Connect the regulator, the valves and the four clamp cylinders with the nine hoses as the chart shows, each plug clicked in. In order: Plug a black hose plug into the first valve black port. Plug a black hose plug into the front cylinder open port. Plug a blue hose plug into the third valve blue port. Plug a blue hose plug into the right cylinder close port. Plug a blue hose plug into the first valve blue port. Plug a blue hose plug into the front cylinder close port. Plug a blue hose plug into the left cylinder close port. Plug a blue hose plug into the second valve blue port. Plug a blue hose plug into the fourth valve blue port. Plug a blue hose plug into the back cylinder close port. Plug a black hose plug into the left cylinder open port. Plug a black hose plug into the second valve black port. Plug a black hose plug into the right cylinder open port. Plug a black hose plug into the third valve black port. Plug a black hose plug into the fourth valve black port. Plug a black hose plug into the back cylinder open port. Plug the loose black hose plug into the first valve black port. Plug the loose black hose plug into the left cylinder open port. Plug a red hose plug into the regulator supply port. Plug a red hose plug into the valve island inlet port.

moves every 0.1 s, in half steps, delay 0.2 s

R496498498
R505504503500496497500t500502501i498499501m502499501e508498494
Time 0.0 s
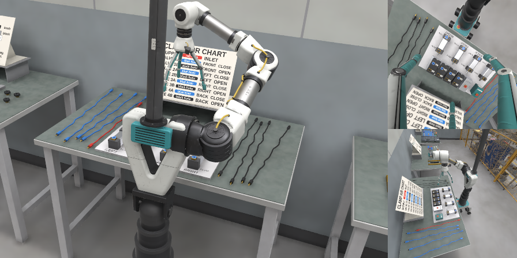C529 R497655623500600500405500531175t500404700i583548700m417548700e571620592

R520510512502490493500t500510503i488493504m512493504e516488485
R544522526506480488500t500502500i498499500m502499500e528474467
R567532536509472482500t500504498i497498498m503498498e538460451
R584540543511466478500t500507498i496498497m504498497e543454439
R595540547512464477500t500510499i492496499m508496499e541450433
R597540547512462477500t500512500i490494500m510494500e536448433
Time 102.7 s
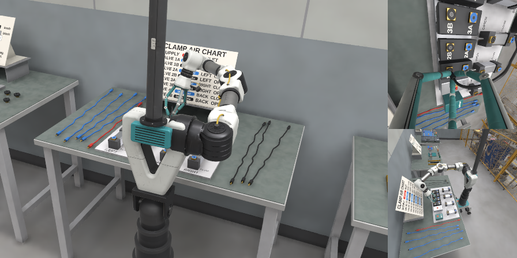C529 R484716670469592474431460440009t500490698i508507698m489507698e549647609

hold
hold
hold
hold
hold
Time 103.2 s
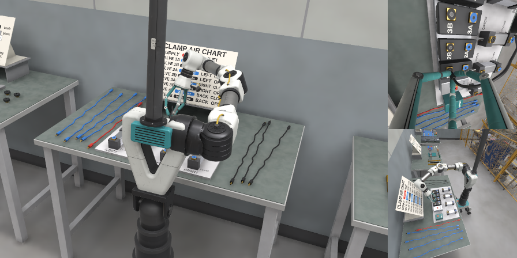C529 R484716670469592474431460440009t500490698i508507698m490507698e549647609

hold
Rt499509497i476491489
hold
hold
hold
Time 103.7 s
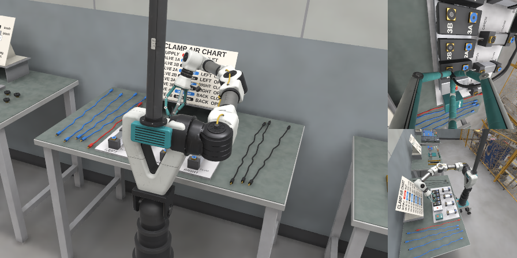C529 R484716670469592474431460440009t500490698i508506698m490507698e549647609

Rt499510497i476491489m529487486
hold
Rt499510497m527487487
hold
hold
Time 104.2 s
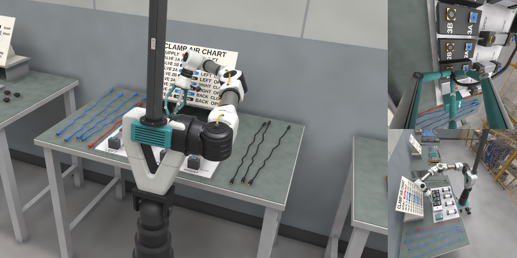C529 R484716670469592474431460440009t500490698i508506698m491507698e549647609

hold
Rt499510497i476492490m525487488
hold
hold
Rt500517493i479487490m521486491
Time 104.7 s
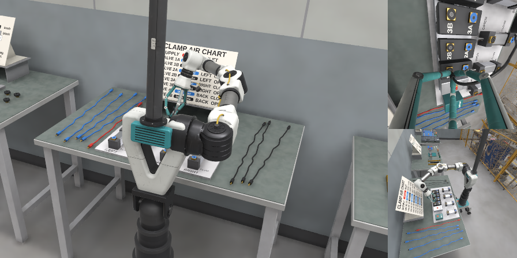C529 R484716670469592474431460440009t500489699i508506698m491507697e549647609

Rt500518493i484485491m517487493
Rt500512496i493489496m509492497
Rt500511496i494489496m508493497
Rm508493497
Rt500511497i494490497
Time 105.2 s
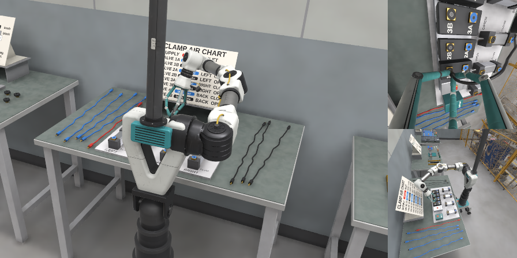C529 R484716670469592474431460440007t500487699i503509697m495506697e549647609

Rm507494498
Rt500511497
Rt500510497i494491497m506494498
Rt500509497i496492497m504495498
R499498496t500508498i497493498m503496499
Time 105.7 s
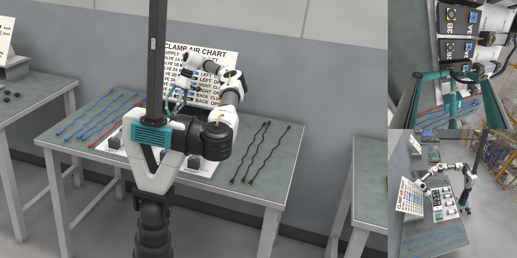C529 R484716670469592474431460440007t500487700i505508698m495505698e549647609

R501500494t500507498i498493498m502497499
Rm501497499
R499504496t500507498i499494499
R497504497t500506498m500497499
R497506497
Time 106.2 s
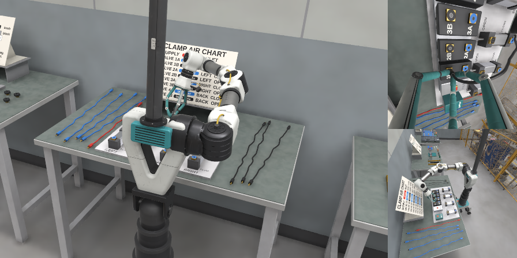C529 R485716670469592474431460440008t500486700i506508699m495505698e549647609

hold
Rt500508498i496493498m504496499
Rt500510497i493491496m506495497
Rt500511497i492490496m507494497
Ri493491496
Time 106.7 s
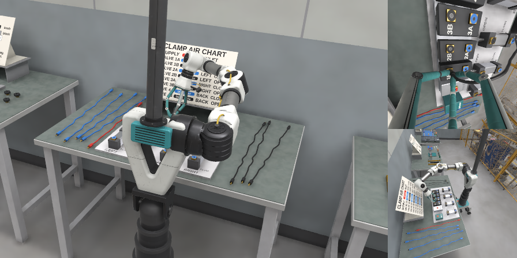C529 R485717670469592474431460440008t500487699i506508699m494505698e550647609

hold
R493502498499500496500t500510497m506495498
R490502498498500488500i494491497
R486500499498500481500m505495498
R483500498500500477500
R480500498500500474500t500509497
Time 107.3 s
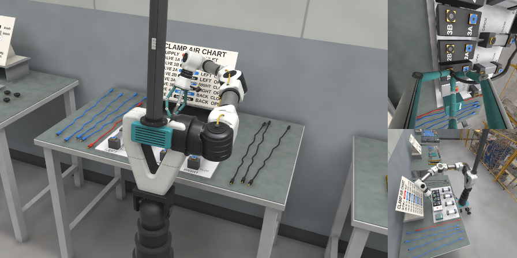C529 R485717670472592474429462441007t500487699i505508698m495505698e548647609

R483502498500500474500
R483502498500500474500
R482502497498500476500
R482500497498500476500t500511497i492490496m507494497
R483500495497500474500
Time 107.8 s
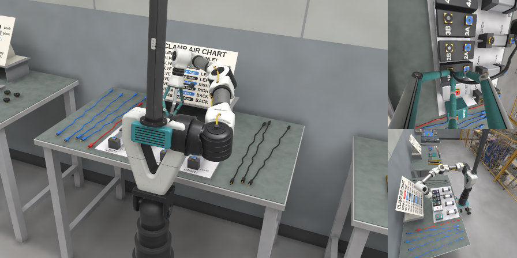C529 R483717670488596473424474441008t500487699i506508699m495505698e537645611

R485498497498500478500
R489498496
hold
hold
Rt500510497i493491496m506495497
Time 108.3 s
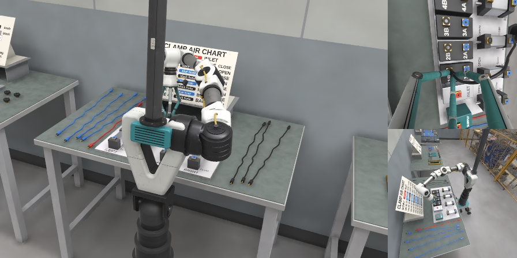C529 R482717670502596472421484441007t500486699i506508699m495505698e525645611

hold
Rt500507498i497493498m502497499
R497502497
R497504497t500508498
R497508497i496493498
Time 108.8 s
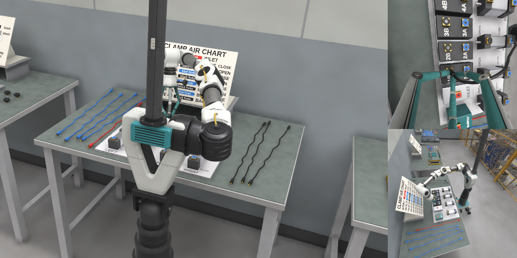C529 R482717670502596472421484441008t500486699i506508699m494505698e524645611

R497510497t500509498i495492497m504496498
R497512497i494491497m505496498
R497512497t500510497i493491496m505495497
Ri494491497m505495498
Rt500509498i495492497m504496498
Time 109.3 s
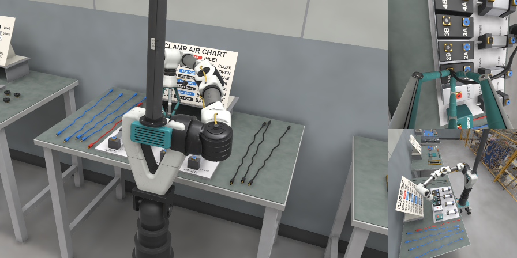C529 R482718670502596472421484441008t500487699i506509699m495505698e524645611

Ri494491497
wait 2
R497508497i495492497m503496498
R499510498t500508498m503496499
R499514498i496493498m502497499
R499514498
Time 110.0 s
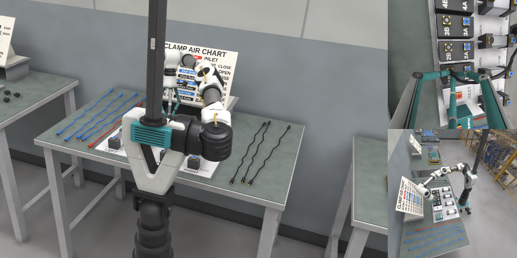C529 R482719670502596472421484441008t500487700i506509699m495505698e524646611

R499512498
Rt500507498
R499506496i496492498
Rt500506498i497493498m501498499
hold
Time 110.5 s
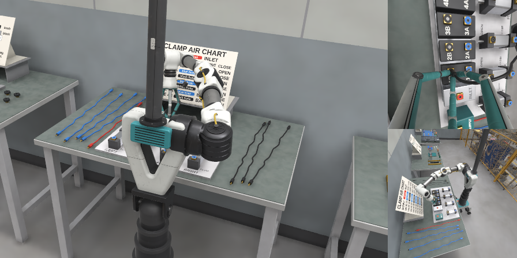C529 R482720670502596472421484441007t500487699i506509699m495504698e524647612

hold
Rt500508498i494491497m504497499
Rt500509497i492490496m507496498
Rt500510497
hold
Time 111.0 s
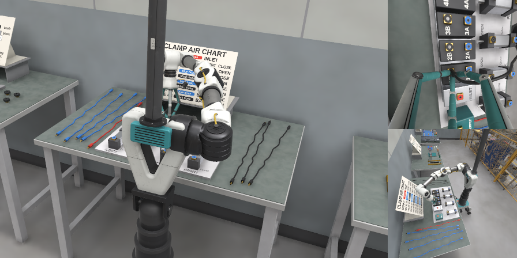C529 R482720670502596472421484441007t500488699i506509699m494504697e524647612

Rt500509498m505497498
hold
Rt500508498i494491497
R499502496t500506498i496492498m502499499
R499500496t500503499i501495499m498501500
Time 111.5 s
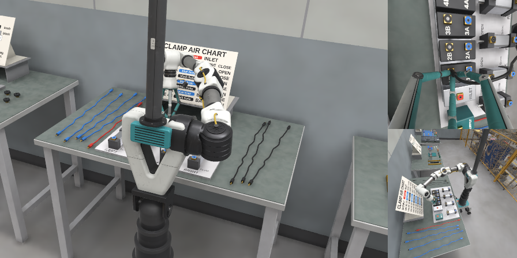C529 R482720670502596472421484441007t500488699i506509699m495503698e524647612

R499498496t500494500i509499500m490505501
Rt500493501i510500501m489506502
Rt500494501i510500501
R499498498502500499500t500498500i504501500m497502501
R500496497503498500500i501501500
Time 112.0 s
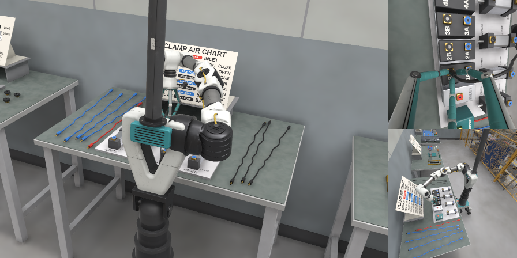C529 R482720670502596472421484441023t500482700i515509700m485509699e524647612

R499492496507498502500i499500500
R502486493511496504500
R501480492517496505500t500501500i499500500m501500500
R502476490521494506500i499500500
R501476489521494506500
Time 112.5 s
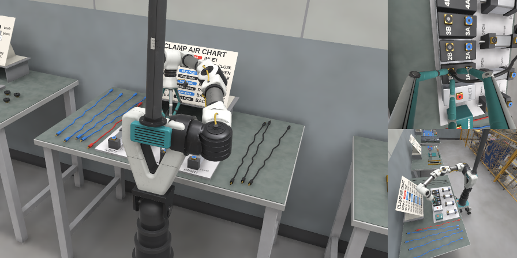C529 R482719670501597476422486439026t500481699i517509700m483510700e528644611

R501476489520494509500
R501476489519494508500e553456483
R501480489518494506500e546466484
R500482490515494506500e536470484
R497488493e524486491
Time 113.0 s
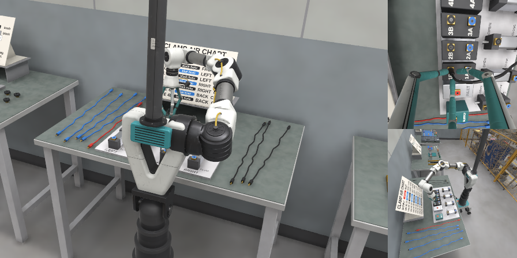C529 R482715670497599489425491435024t500482699i516509700m484510700e541634608

hold
hold
hold
hold
hold
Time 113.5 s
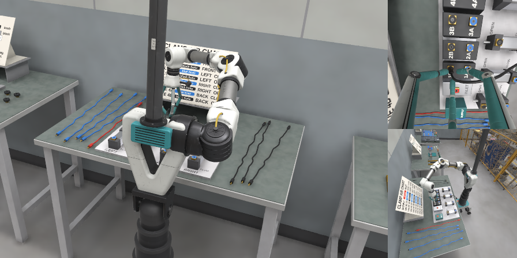C529 R482713669495600495427493433024t500482699i516509700m484510700e546630606

R499498498
Rt500501500i498499500m501499500
R500500500i498499499m502498499
R504502502t500509497i488493496m512493496
R504502502t500503500i497498500m503498500
Rt500503501i498499501m502499501
Rt500501502i500500502m500500502
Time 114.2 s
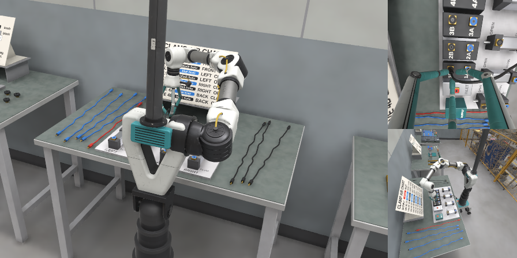C529 R483713669495600495427493432015t500485699i512507698m488507698e546630606

Rt500504501i497499501m503498501
Rt500505498i494496498m506496498
Rt500515494i482489492m518489492
R497500500t500501500i499500500m501500500
R497502500i498499499m502499499
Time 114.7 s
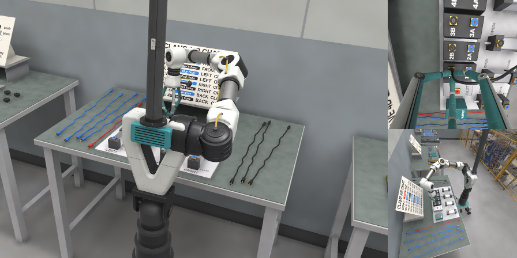C529 R483713669495600495427493432005t500491699i508504699m492505699e546630606

R497504500t500504499i492496497m508496497
R497508500t500506498i491495497m509495497
R499510498i491495497m509495497
R499512498
R497514497
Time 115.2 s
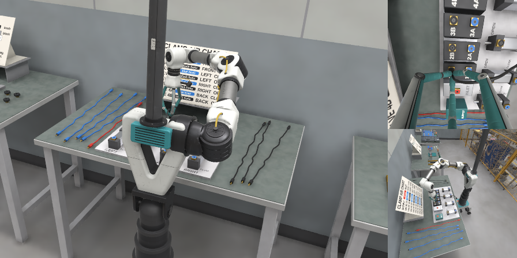C529 R483714670495600495427493432004t500492699i507504699m493504699e546630606

R497516497
R499516498
R499516498
hold
hold
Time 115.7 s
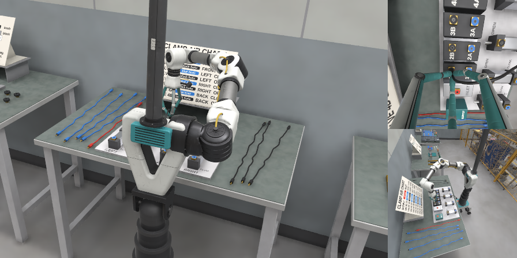C529 R483714669495600496427493433004t500492699i507504699m493504699e546631606

hold
hold
R497510497
R498512494
R499514496
R499516496
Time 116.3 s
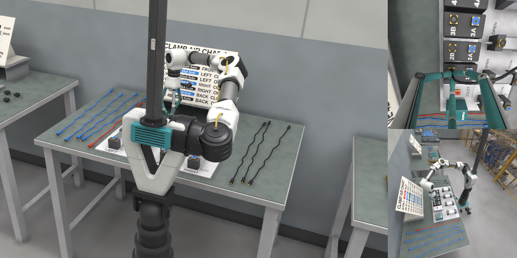C529 R483715670495600496427493433004t500492699i507504699m492504699e546631606

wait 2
R499512496
R497508497
R497504497
R499500496
R497498497
R499496498
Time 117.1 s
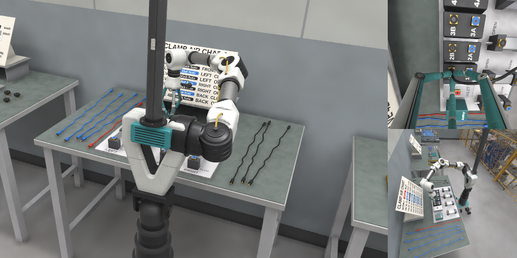C529 R483715669495600496426493433004t500492699i507504699m492504699e546631606

R499496498
hold
hold
R497500497t500505498
R499502498t500503499i494497498m506497498
R504500499t500495500i503502499m498501499
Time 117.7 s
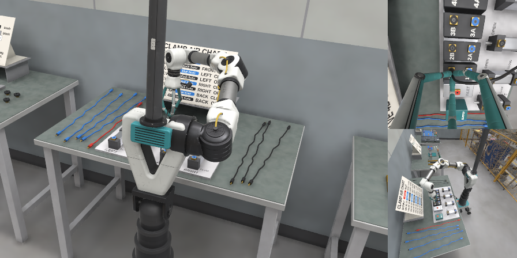C529 R483715669495600495427493432004t500492699i507504699m492504699e546631606

R510498500t500496501i503502500m498502500
R514492499t500490501i509505501m492505500
R516482500t500488500i512507501m488507500
R511466501t500485500i514508500m483509499
R505450503t500489500i510506500m488506500
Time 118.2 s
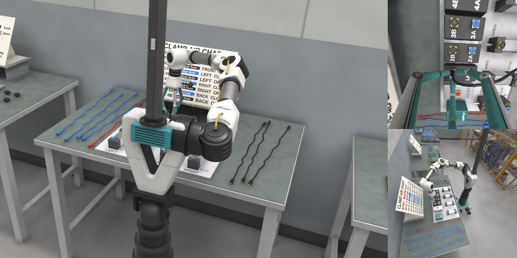C529 R485714670495600495427493432019t500484700i513508699m486509700e547631606

R501432502m495502500
R499422498m501499500
R497426497
R497440497
R497462497
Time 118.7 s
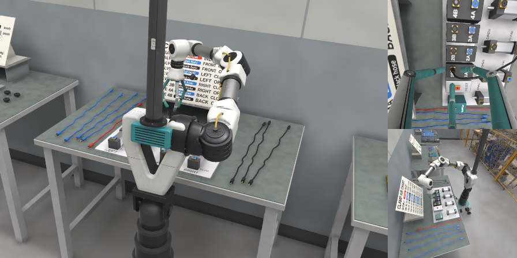C529 R487703670495600495427493433047t500470699i525515700m473515699e548626604

hold
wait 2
R497498500
hold
B497502500
B489508500
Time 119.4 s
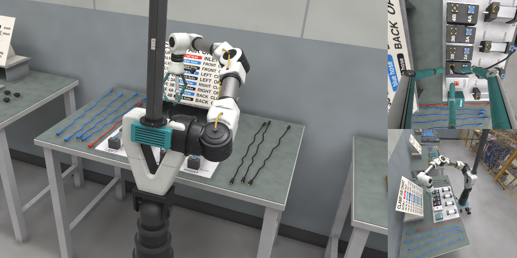C529 R487697670495600495427493432046t500470699i525515700m474515699e547623603

B478517500
B467526500
B458533500
B452537500
B449538501
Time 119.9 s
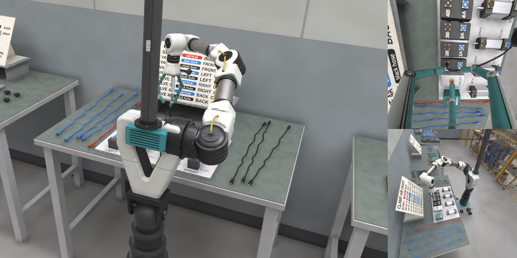C529 R480697664494600495427493433046t500470699i525515700m474515699e538623598

B450536501
B455532500
B463527500
B473520500
B484511500
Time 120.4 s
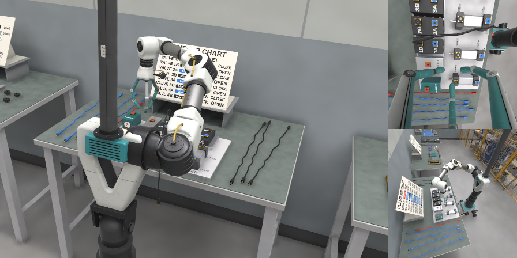C529 R452697647495600495427493432046t500470699i525515700m474515699e513623580

hold
hold
hold
hold
hold
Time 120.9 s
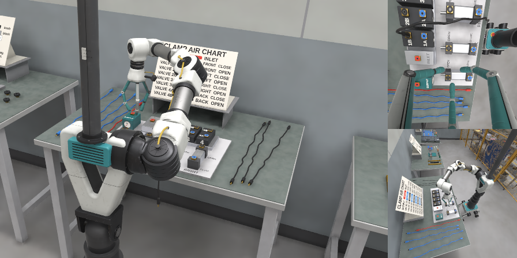C529 R446697641495600495427493432046t500470699i525515700m474515699e506623574

hold
hold
hold
hold
hold
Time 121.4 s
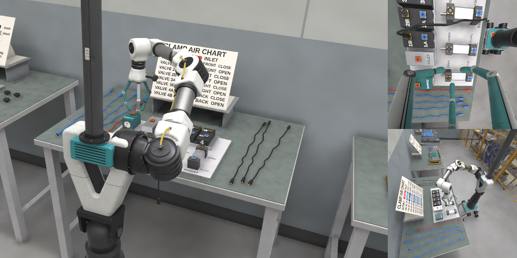C529 R446697641495600495427493432046t500470699i525515700m474515699e506623574

R505500478502502499500
R513502456503506500500i500499500
R525506420506512501500m501500500
R535508394507516502500
R543512375508518501500
R548510369507518499500i499500500
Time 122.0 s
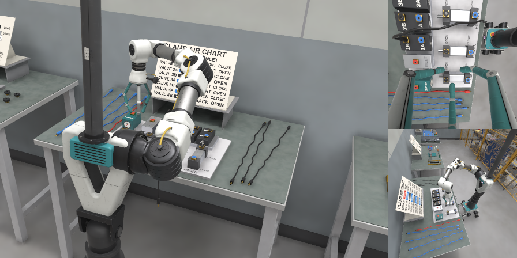C529 R448698636495600497425494434046t500470699i525514700m474515699e512621572

R551510369507518499500t500505499i494497499m505497499
R551510372506518501500t500501500i499500500m501499500
R549512373506518501500i501501500e582472421
R545516374506518501500t500499501
R542526374506518501500
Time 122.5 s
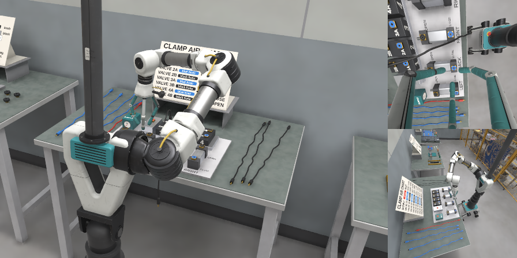C529 R458700611495600505417498444039t500473699i522512699m477513699e534612557

R539538376506516501500
R535558387504516499500i499499500m501500500
R533576398504514499500t500501499
R529590409504514499500t500505499i495497499m505497499
R530598416504512499500t500501500i499499500m501499500e526518487
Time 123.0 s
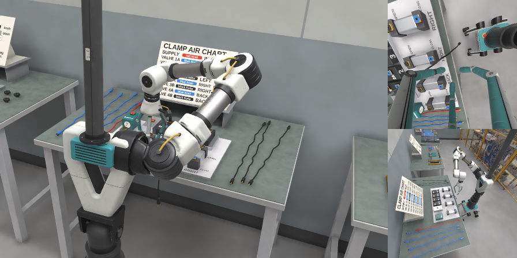C529 R467707586495599511411500455043t500472700i524514699m476514699e548608541

R525600429504512499500t500503499i496498499m503498499e514520501
R520600442503510500500t500500501i500500501m499500500e505526516
R514600463t500499501i501501501m499501501
R509600480t500499500i500500501m499501501e505560545
R507598492i501500500e515592547
